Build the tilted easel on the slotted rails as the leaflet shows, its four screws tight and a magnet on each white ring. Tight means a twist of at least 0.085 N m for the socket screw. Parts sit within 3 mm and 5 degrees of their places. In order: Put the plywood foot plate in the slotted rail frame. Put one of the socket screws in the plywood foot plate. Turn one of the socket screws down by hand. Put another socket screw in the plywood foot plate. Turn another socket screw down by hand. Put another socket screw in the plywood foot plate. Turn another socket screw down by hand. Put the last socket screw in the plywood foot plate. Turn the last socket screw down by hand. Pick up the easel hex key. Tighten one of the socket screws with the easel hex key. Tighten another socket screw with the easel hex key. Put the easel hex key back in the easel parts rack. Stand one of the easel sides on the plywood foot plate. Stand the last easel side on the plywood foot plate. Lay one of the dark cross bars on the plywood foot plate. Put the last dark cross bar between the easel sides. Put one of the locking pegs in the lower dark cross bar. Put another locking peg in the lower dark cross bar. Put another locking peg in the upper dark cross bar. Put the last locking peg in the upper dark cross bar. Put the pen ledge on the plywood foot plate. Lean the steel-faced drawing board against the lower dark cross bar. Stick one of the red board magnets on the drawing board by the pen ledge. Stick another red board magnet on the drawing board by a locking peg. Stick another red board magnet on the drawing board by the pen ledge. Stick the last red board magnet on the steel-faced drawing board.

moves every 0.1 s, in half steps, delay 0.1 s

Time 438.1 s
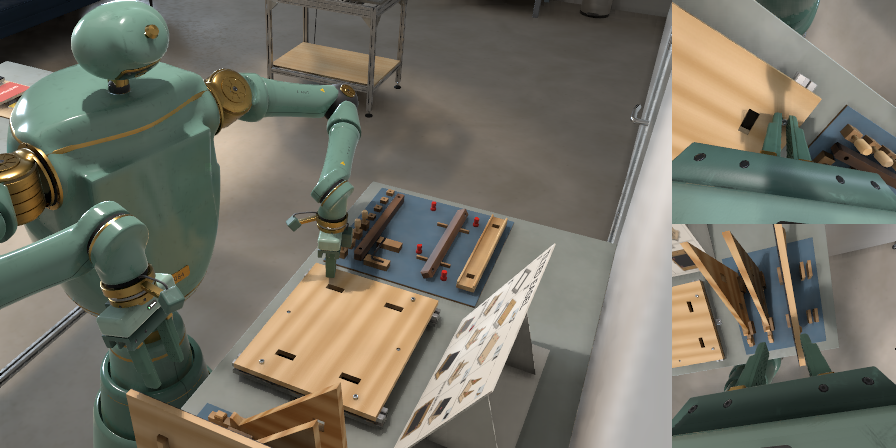C534 R444685425523597488460498408045e364654421 L503751566500600499519501598008e505677636

L500498500500580500500
L500498500500580500500
L498498501500580500500
L498498501500582500500
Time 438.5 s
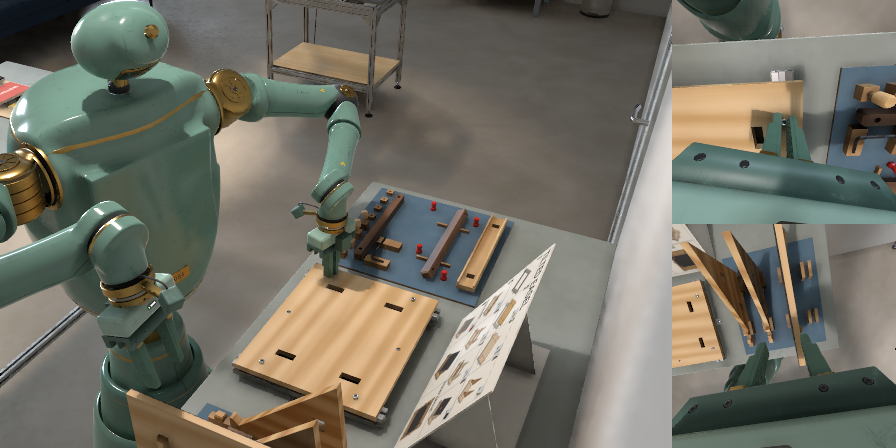C534 R444685425523597488460498408045e364654421 L503751566500600500571500570008e505677636

L498498501500582500500
L498498501500582500500
L498498501500572500500
L498498501500540500500
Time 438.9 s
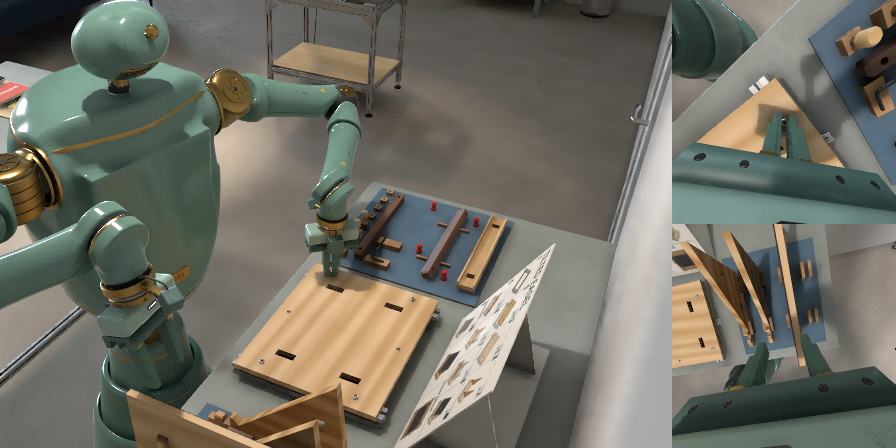C534 R444685425523597488460498408045e364654421 L503751566500600500598500517008e505677636

hold
hold
L498500501500500500507
hold
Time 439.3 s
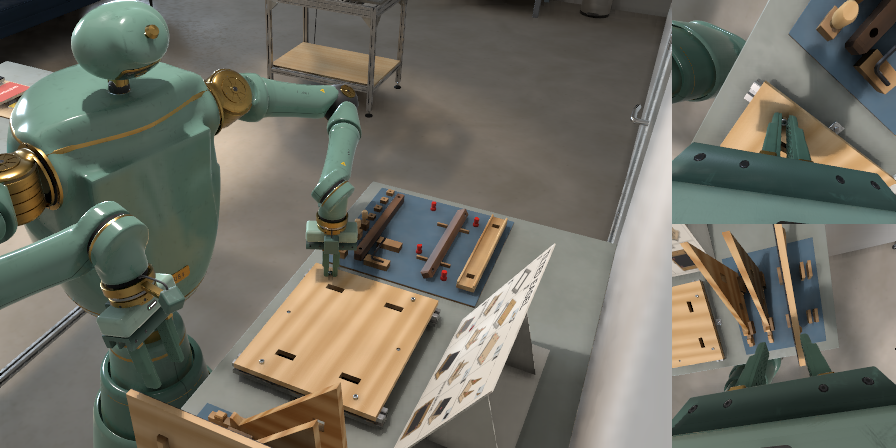C534 R444685425523597488460498408045e364654421 L503751566500600500600500500008e505677636

hold
L500498500
hold
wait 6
L500500500500492500500
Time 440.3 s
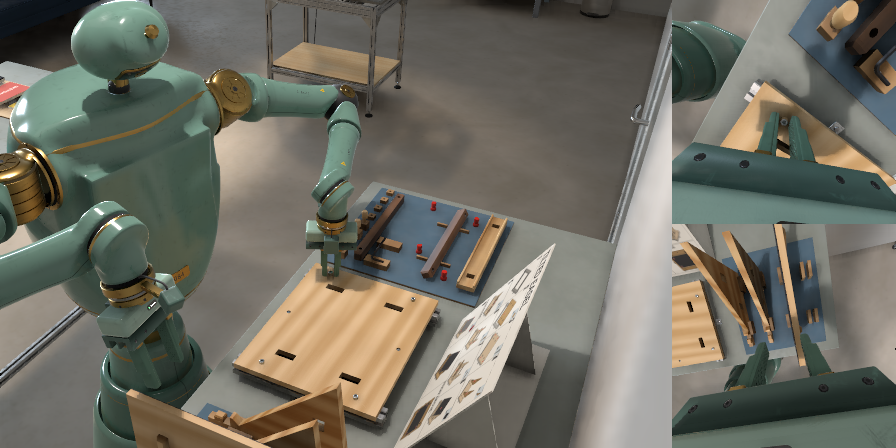C534 R444685425523597488460498408045e364654421 L503751566500600500600500499015e505677636

L500500500500470500500
L500500500500448500500
L498498501500438500500
L498498501500436500500
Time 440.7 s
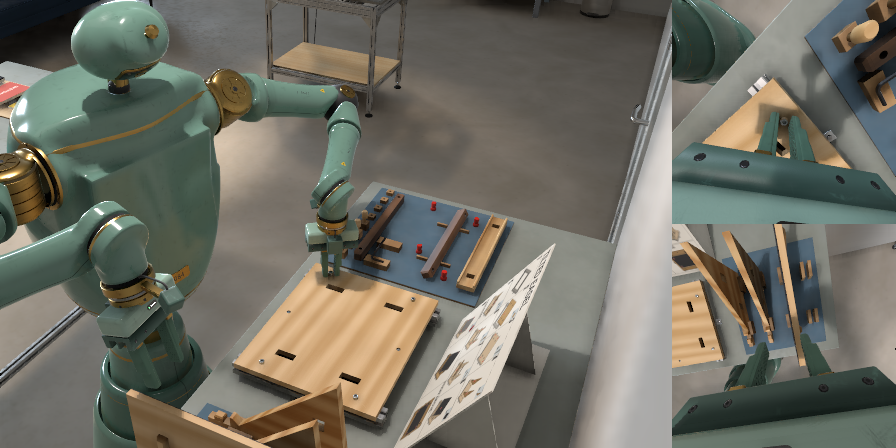C534 R444685425523597488460498408045e364654421 L503751566500600500597501526015e505677636

L498500501500438500500
L500500500500438500500
L500500500499438498500
L500498500499438498500
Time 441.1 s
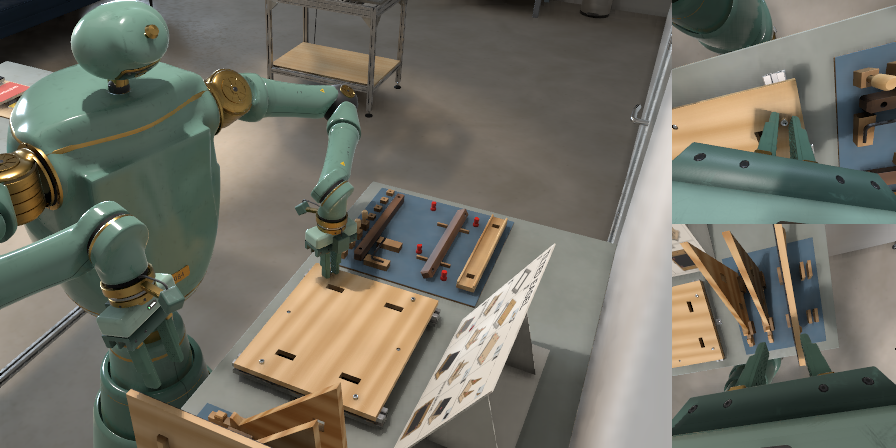C534 R444685425523597488460498408045e364654421 L503751566500600500575501566015e505678636

L501498502500438500500
L501498502500436500500
L500500500500436500500
L500500500500438500500
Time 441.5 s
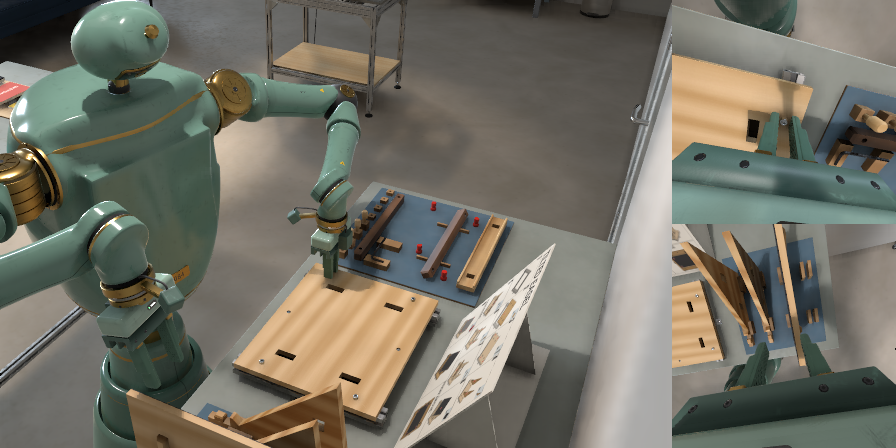C534 R444685425523597488460498408045e364654421 L503751566500600499542501591015e505677637

L500500500500438500500
L500500500500438500500
L500500500500438500500
L498498501500438500500
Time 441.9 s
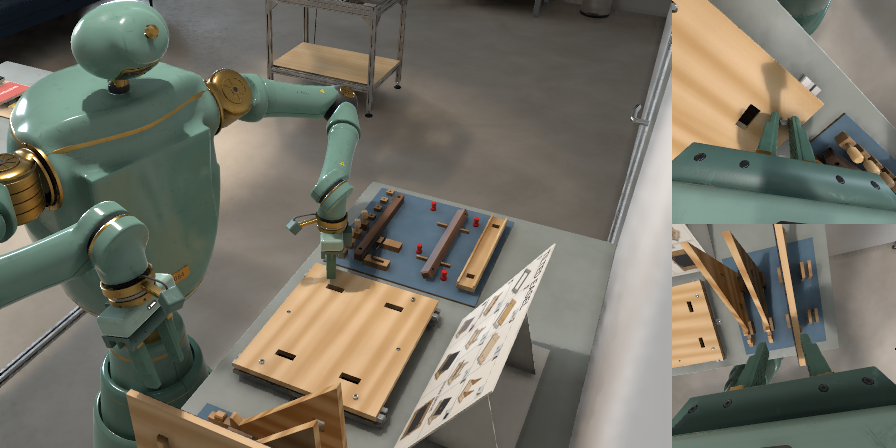C534 R444685425523597488460498408045e364654421 L503751566501600499492501600015e505678636

L497498500500438500500
L498500501500436500500
L500500500500438500500
L500500500499438498500
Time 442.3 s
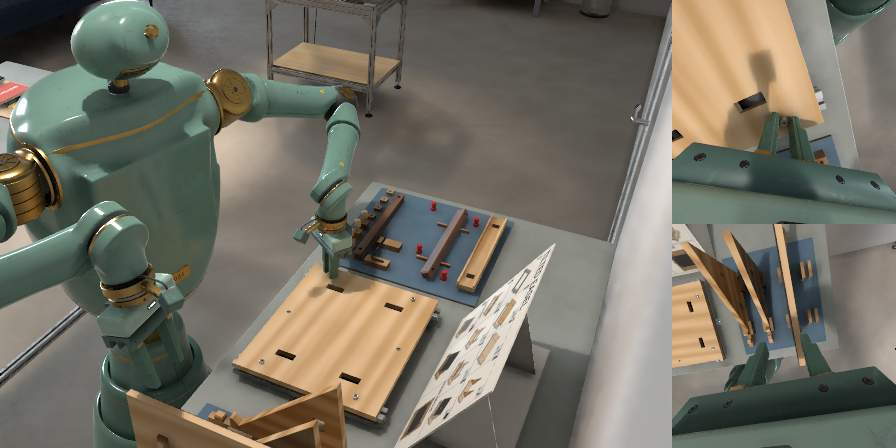C534 R444685425523597488460498408045e364654421 L502751566501600500448501585015e505678636

L500498500499438498500
L498498501500436500500
L498500501498438501500
L500500500498438501500
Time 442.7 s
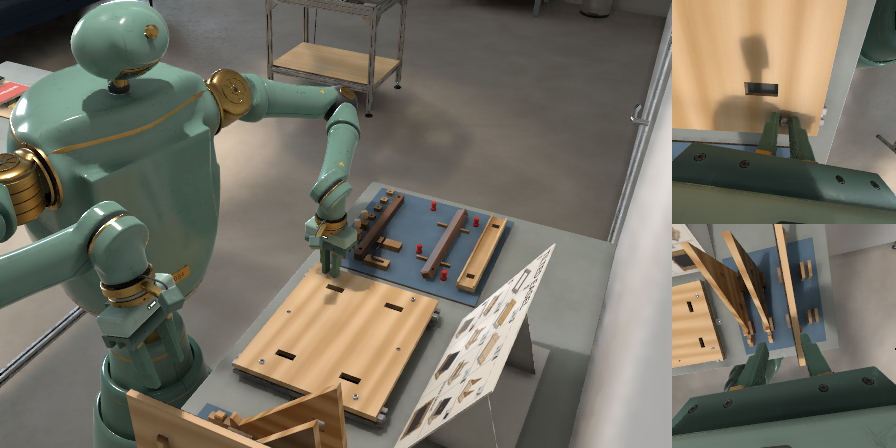C534 R444685425523597488460498408045e364654421 L502751566502600500415502553015e505678636

L500500500500438500500
L500498500500438500500
L498500501500444500500
L498500501500468500500
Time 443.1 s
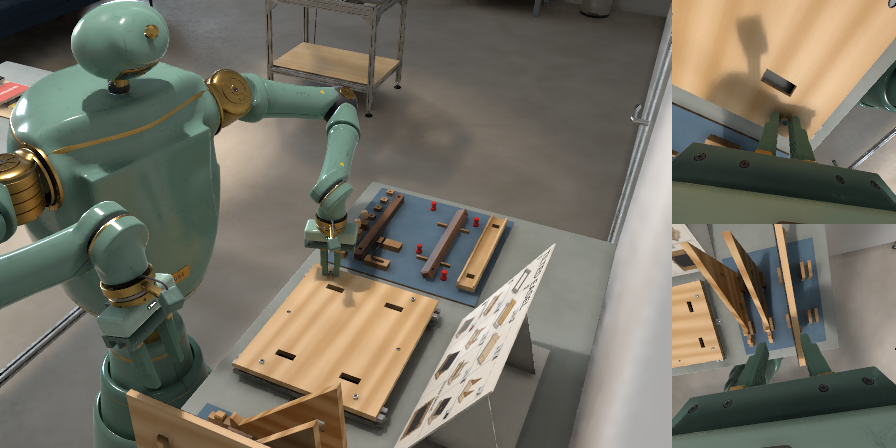C534 R444685425523597488460498408045e364654421 L502751566502600500400502510015e505678636

L498500501500490500500
hold
hold
L499498498
hold
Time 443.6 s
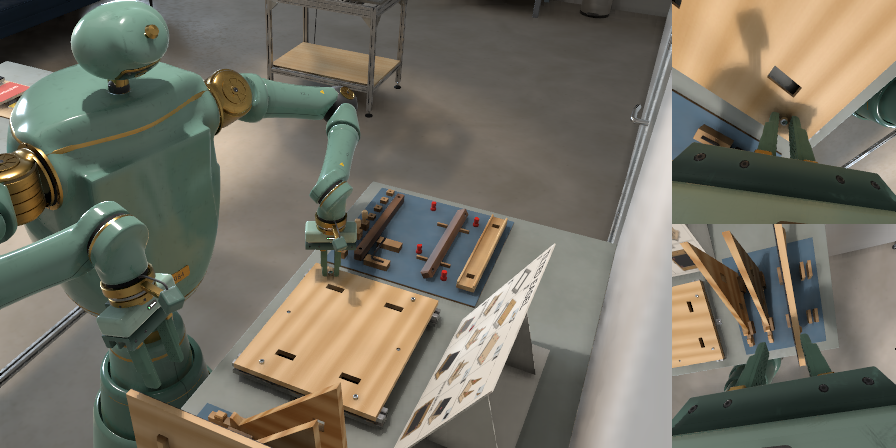C534 R444685425523597488460498408045e364654421 L502751566502600500400502500015e505679636

hold
L500500500500500500496
hold
L500500500500500500497
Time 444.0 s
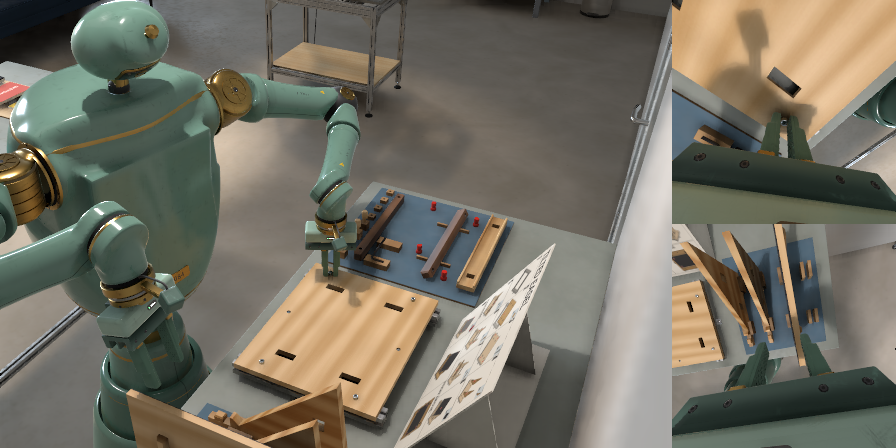C534 R444685425523597488460498408045e364654421 L502751566502600500400502501012e505679636

hold
L500500500500500500497
hold
hold
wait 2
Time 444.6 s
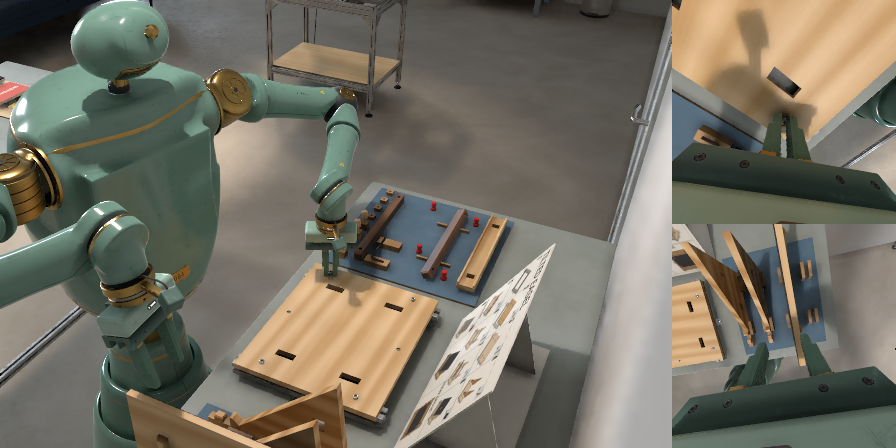C534 R444685425523597488460498408045e364654421 L502751566501600500400501501008e505679636

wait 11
L500500500500510500500
L498500501500540500500
L498500501500566500500
L498500501500578500500
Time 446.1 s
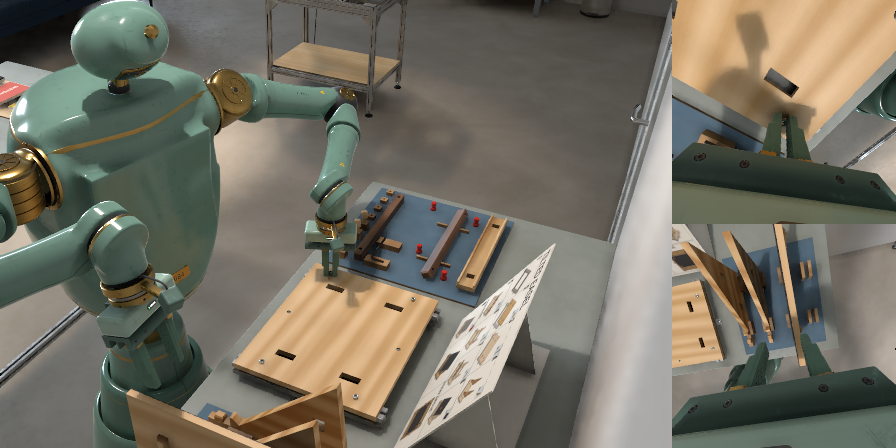C534 R444685425523597488460498408045e364654421 L502751566501600500401501513008e505679636

L498500501500582500500
L500500500500582500500
L500498500500580500500
L500498500502580499500
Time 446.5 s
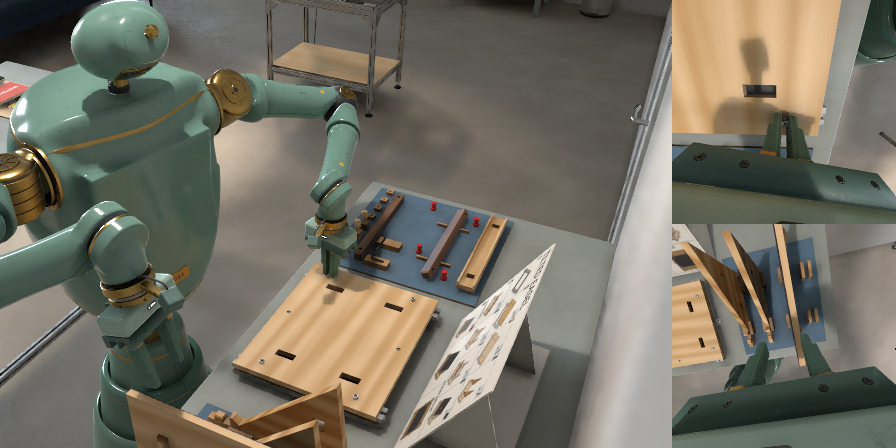C534 R444685425523597488460498408045e364654421 L502751566501600499425501566008e505678636

L500498500502582499500
L500498500500582500500
L500498500500580500500
L501498502500580500500
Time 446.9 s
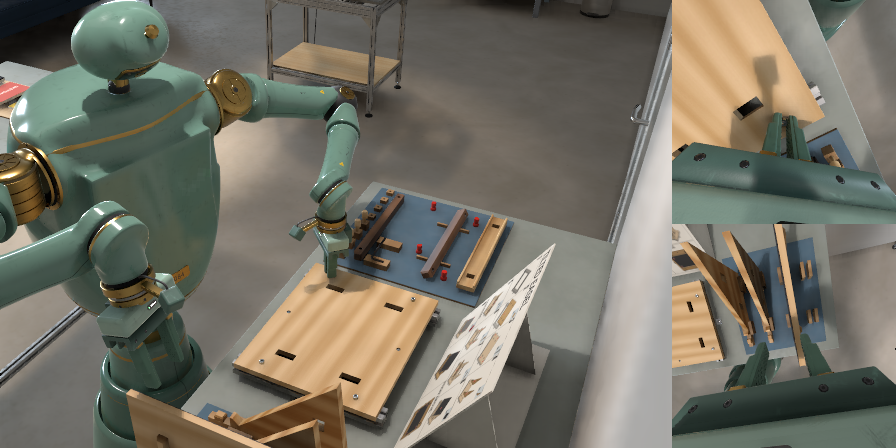C534 R444685425523597488460498408045e364654421 L502751566501600499475501597008e505678636

L501498502500582500500
L501498502500582500500
L500498500500580500500
L500498500500580500500
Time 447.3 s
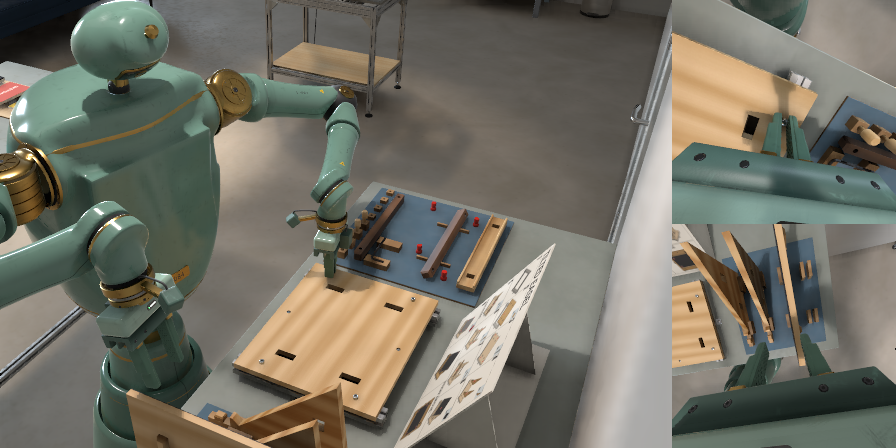C534 R444685425523597488460498408045e364654421 L502751566500600499534501594008e505678637

L500498500500580500500
L500498500499582498500
L500498500499582498500
L500498500500580500500
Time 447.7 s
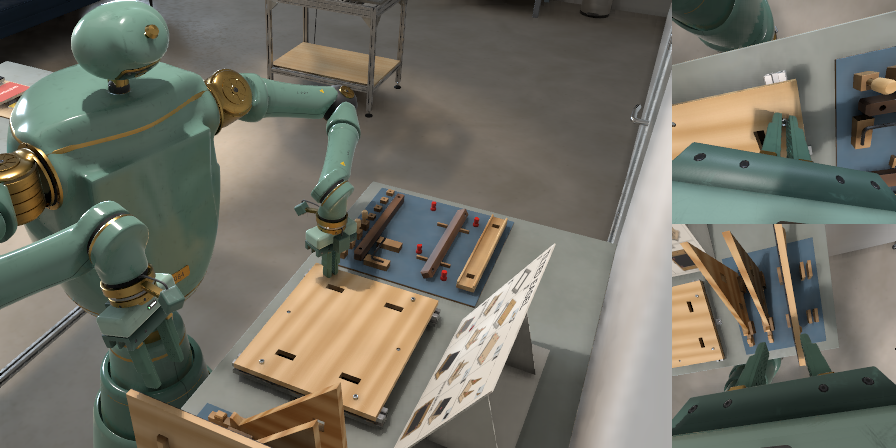C534 R444685425523597488460498408045e364654421 L503751566500600499581501558008e505678637

L500498500500580500500
L500498500500570500500
L500498500500540500500
L500498500500514500500
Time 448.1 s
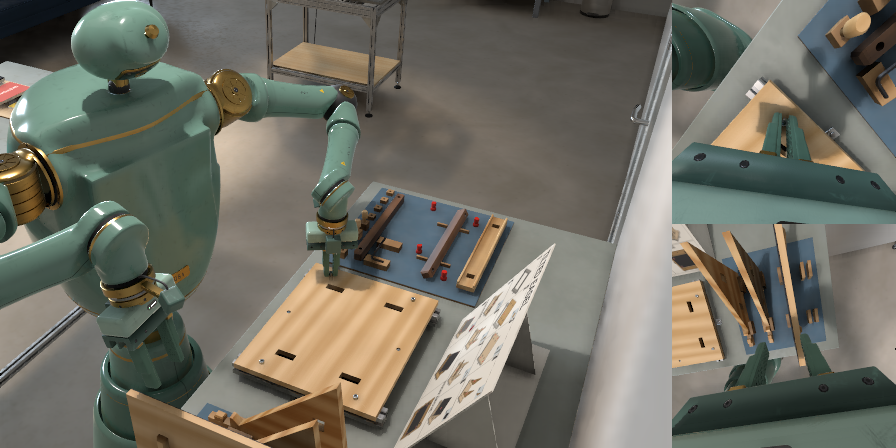C534 R444685425523597488460498408045e364654421 L503751566499600500600501506008e505678637

hold
hold
L500500500500500500507
hold
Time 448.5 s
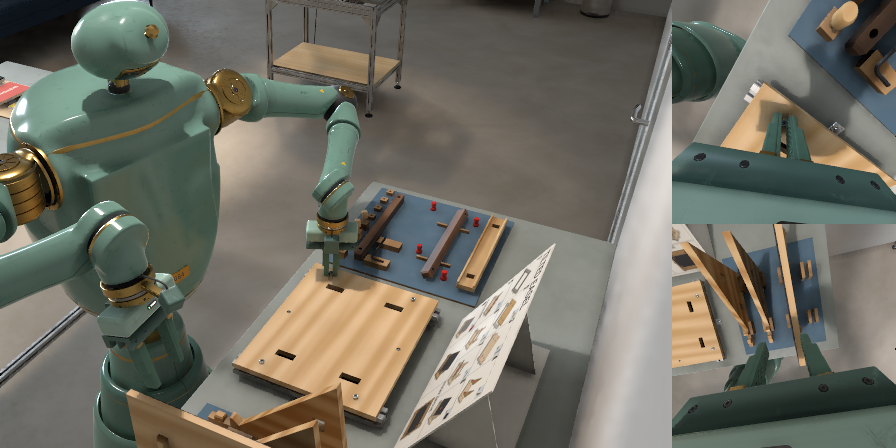C534 R444685425523597488460498408045e364654421 L503751566499600500600501499008e505678637

hold
hold
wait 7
L498498501500492500500
L498498501500470500500
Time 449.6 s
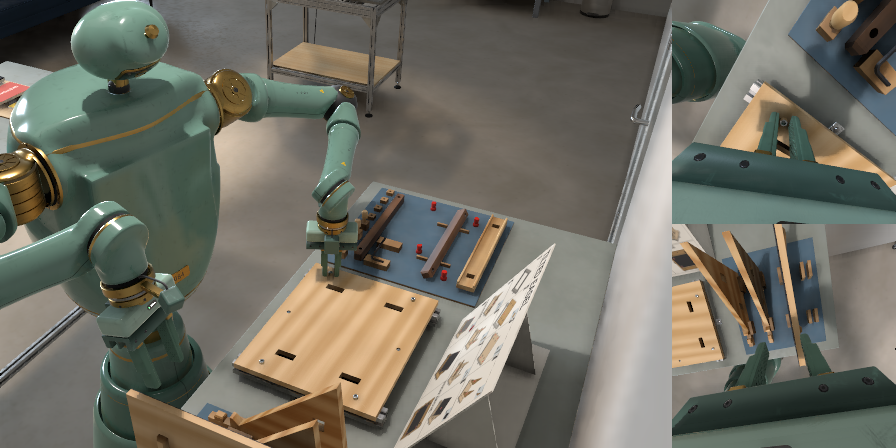C534 R444685425523597488460498408045e364654421 L503751566499600500600501500015e505678637

L500500500500448500500
L500500500500438500500
L499500498500436500500
L499498498500436500500
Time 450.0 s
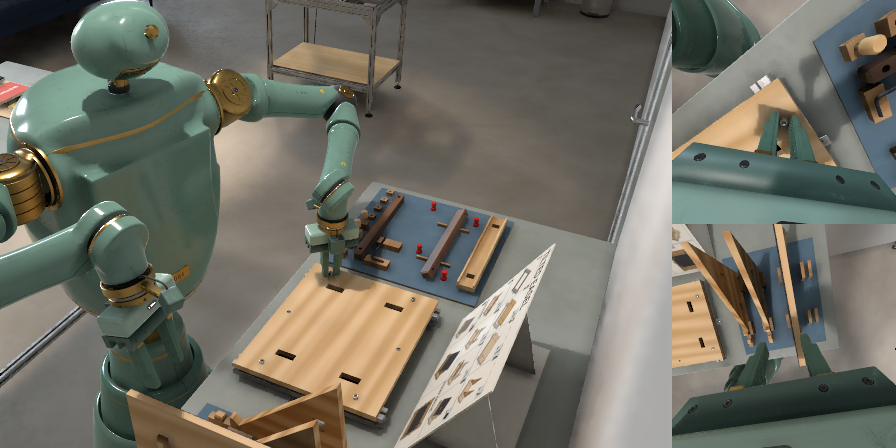C534 R444685425523597488460498408045e364654421 L503751566499600500593501537015e505678637

L500498500500438500500
L500500500500438500500
L498500501499438498500
L498500501499438498500
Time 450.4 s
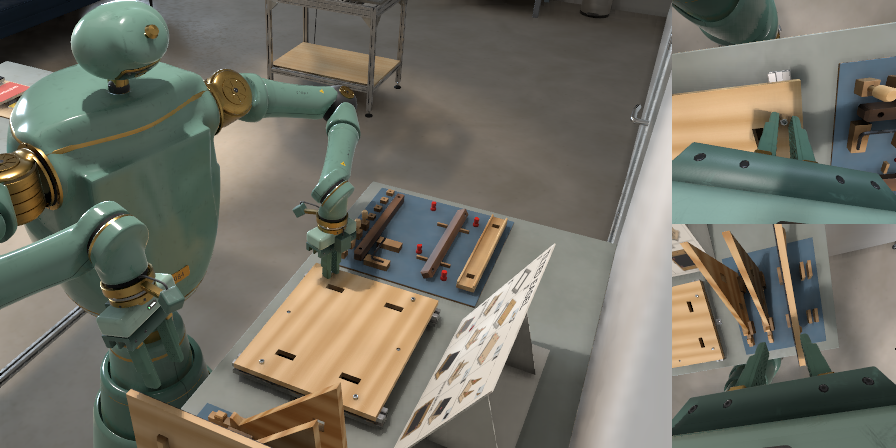C534 R444685425523597488460498408045e364654421 L503751566499600499571501571015e505678637

L500500500500438500500
L500500500500438500500
L500498500500438500500
L500498500500438500500
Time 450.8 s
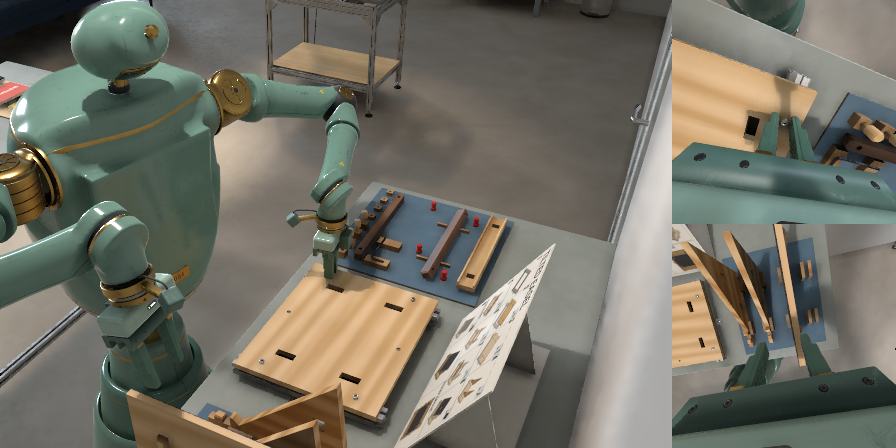C534 R444685425523597488460498408045e364654421 L503751566501600499526501596015e504678637

L500500500500438500500
L500500500500438500500
L501500502500438500500
L498498501500438500500
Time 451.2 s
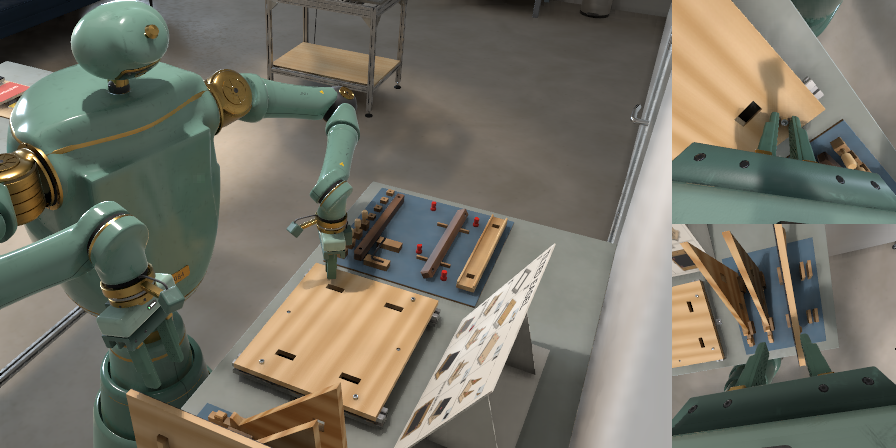C534 R444685425523597488460498408045e364654421 L503751566501600499480501598015e505679637

L498498501500438500500
L500500500500436500500
L500500500500438500500
L498500501500438500500
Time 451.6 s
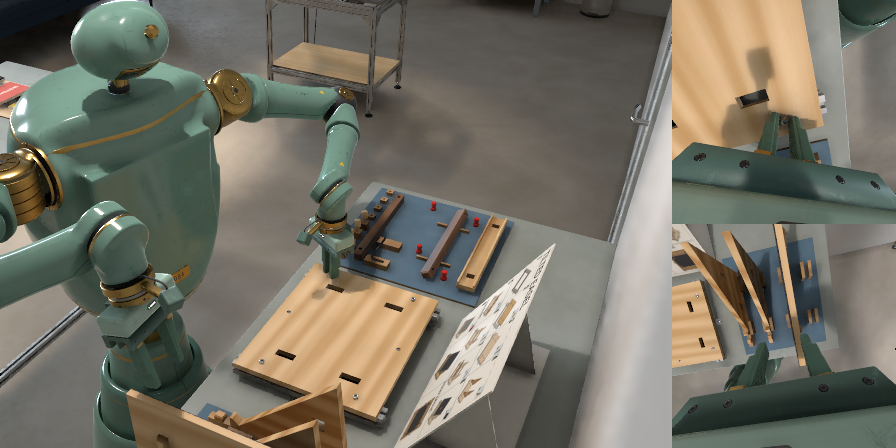C534 R444685425523597488460498408045e364654421 L503751566501600499438501579015e505679636

L498498501499438498500
L500498500499436498500
L500500500498436501500
L500500500498438501500
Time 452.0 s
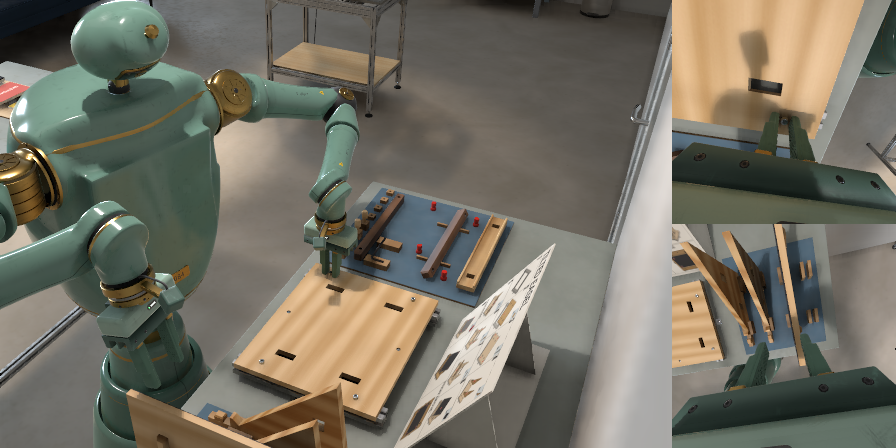C534 R444685425523597488460498408045e364654421 L502751566502600500410502543015e504679636

L498500501500438500500
L498498501500446500500
L500498500500468500500
hold
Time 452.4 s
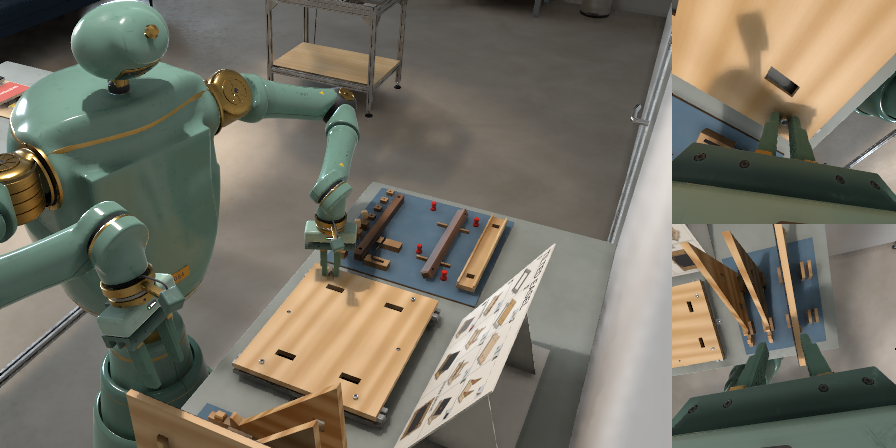C534 R444685425523597488460498408045e364654421 L502751566502600500400502503015e504679636

L500500500
hold
L498500501500500500500
hold
hold
L500498500500500500496
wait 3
